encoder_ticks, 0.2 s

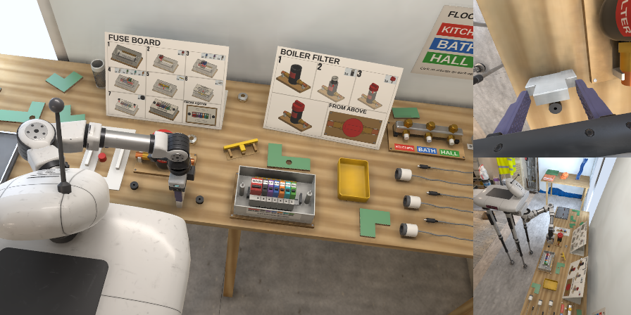R joints -48 100 100 129 89 76 9, 600 -98 912, 0 0 -100, 100 1 0, 68. Torso joints 687. Base. Camera -155 -299 2237, 56 3 -83, 12 -99 5
1505,3181,3188,3516,3062,2915,2153,68,687,0,0,2048

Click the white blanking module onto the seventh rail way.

1507,3178,3191,3513,3064,2913,2153,28,687,0,0,2048
